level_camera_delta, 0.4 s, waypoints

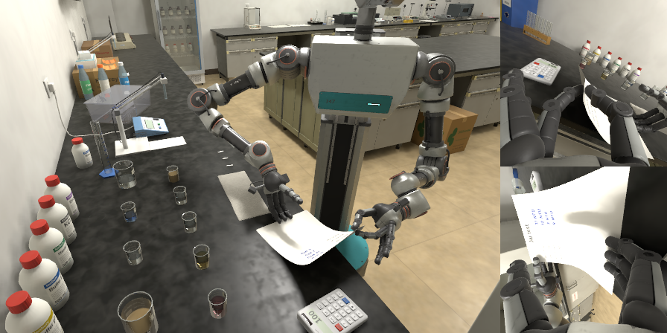R 123 660 801, 39 59 -71, -29 81 51, 119, tips 0 -96 132, 23 41 146, 0 41 146, -23 41 146. L 304 604 657, -87 0 -49, -46 -35 82, 0, tips 0 11 146, 23 -91 138, 0 -5 148, -23 -91 138. Base. Camera 706, 0 51 86, 100 1 0

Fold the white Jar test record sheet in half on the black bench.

R500502498500500499503t500500500i500504500m500504500r500504500 L485485525454500475500t500494498i500500500m500510496r500500500 B500500500
